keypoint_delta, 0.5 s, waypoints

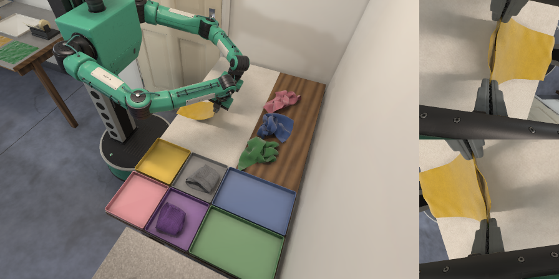R 33 895 888, -19 96 22, 87 27 -40, 2. L 79 886 986, -30 95 0, -87 -27 40, 2. Base. Camera 1013, 0 79 61, 100 0 0

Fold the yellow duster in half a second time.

R502500499504501499496499502 L502501499496498502504500498 B500500500
